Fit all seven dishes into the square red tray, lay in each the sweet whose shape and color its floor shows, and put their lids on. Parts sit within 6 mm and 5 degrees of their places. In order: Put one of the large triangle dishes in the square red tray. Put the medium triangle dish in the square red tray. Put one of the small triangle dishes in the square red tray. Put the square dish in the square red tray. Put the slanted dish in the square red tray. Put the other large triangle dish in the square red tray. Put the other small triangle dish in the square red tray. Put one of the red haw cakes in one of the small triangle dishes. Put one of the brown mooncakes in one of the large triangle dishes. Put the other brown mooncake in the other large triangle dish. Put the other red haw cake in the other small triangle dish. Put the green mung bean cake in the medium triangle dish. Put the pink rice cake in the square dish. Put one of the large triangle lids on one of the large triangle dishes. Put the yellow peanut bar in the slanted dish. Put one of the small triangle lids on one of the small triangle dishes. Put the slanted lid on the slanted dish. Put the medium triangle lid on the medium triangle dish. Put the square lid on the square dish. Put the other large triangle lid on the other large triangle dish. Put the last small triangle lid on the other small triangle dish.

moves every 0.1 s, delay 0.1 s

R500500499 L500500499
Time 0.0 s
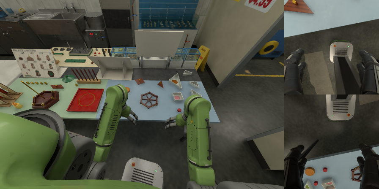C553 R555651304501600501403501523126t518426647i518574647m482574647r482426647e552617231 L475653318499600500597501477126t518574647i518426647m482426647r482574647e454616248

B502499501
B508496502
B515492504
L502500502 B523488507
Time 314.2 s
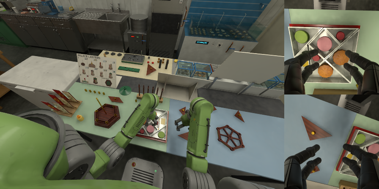C553 R568666311501600501401501489054t518465647i518535647m482535646r482465646e554631239 L507674322501600497402502522063t518539647i518461647m482461647r482539647e463633265

L461488507501501501500
L462488507
L465489507501500501500
L470491506502500501500
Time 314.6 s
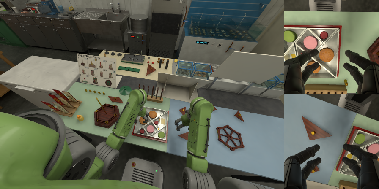C553 R568666311501600501401501489054t518465647i518535647m482535646r482465646e554631240 L491669326501600498403502523063t518539647i518461647m482461647r482539647e459630261

L478493504
L485495503
L492498501
hold
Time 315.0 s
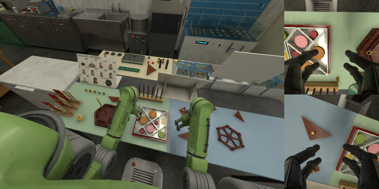C553 R568666311501600501401501489054t518465647i518535647m482535646r482465646e554631240 L483667328501600499403501523063t518539647i518461647m482461647r482539647e458628260

hold
hold
hold
hold
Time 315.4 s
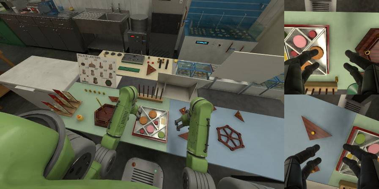C553 R568666311501600501401501489054t518465647i518535647m482535646r482465646e554631240 L482667328501600499403501523063t518539647i518461647m482461647r482539647e458628260

L501500499
Le498490496
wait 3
B500499500
B500496500
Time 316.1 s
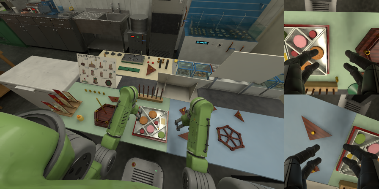C553 R568666311501600501401501489054t518465647i518535647m482535646r482465646e554631239 L483667328501600499403501523063t518539647i518461647m482461647r482539647e458628260

L500499499 B499493500
B499490500
B499487500
B499484500
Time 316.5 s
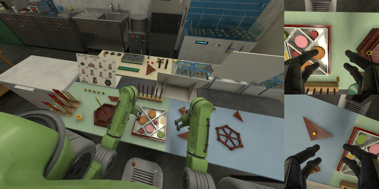C553 R568666311501600501401501489054t518465647i518535647m482535646r482465646e555631239 L483667328501600499403501523063t518539647i518461647m482461647r482539647e460628260

B499481500
B499478500
B498475501
B498473501
